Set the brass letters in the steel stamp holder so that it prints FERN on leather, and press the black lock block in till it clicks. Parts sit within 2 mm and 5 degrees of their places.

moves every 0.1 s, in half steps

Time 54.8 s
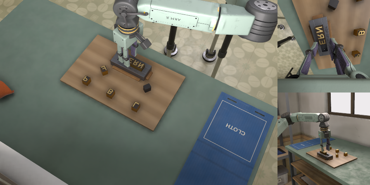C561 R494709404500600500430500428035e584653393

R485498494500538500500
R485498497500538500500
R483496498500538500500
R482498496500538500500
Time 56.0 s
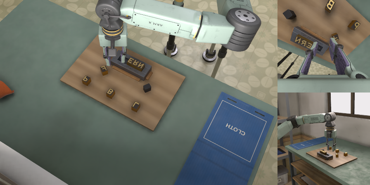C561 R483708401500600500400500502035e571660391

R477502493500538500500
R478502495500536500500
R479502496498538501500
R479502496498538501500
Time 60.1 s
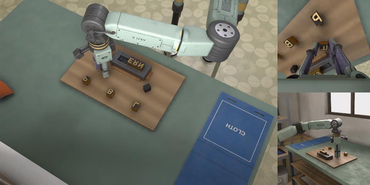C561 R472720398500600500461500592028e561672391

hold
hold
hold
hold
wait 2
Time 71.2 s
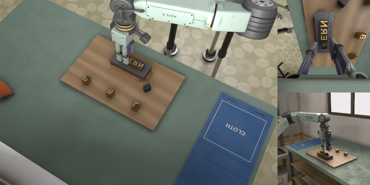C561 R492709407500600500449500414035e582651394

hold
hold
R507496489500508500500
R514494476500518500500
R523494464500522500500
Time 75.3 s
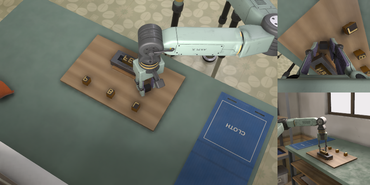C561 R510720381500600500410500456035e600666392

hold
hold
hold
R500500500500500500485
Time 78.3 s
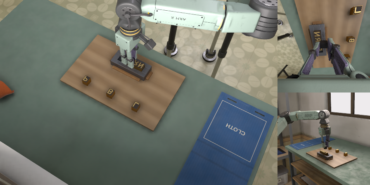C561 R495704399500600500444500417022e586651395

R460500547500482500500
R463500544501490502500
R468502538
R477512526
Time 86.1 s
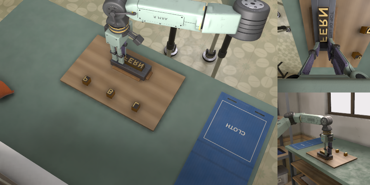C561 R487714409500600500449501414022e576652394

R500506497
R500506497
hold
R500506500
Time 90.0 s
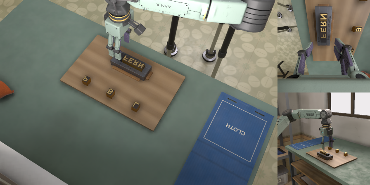C561 R488701409500600500449500414066e577646396

R528462493
R533464494500500500510
R533470494
R528472493502500499510
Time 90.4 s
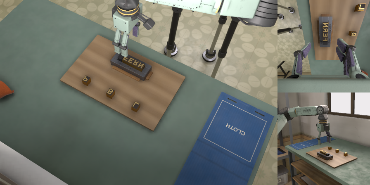C561 R495694407500600500449500414079e584643398

R523476494e520498502
R520480497e517500502
R514490499
hold
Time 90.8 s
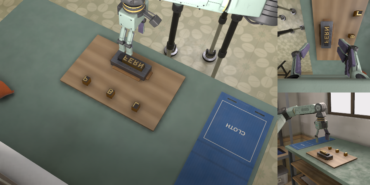C561 R499690407500600500449500414085e588643398

hold
hold
hold
hold
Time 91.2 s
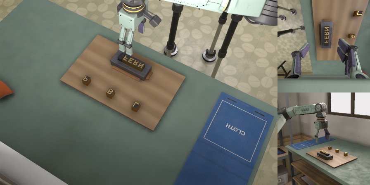C561 R499690407500600500449500414085e587643398

hold
hold
hold
hold
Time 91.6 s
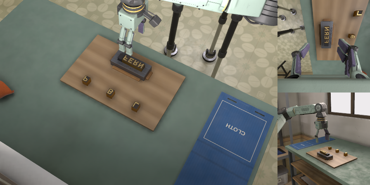C561 R498690407500600500449500414085e587643398

done
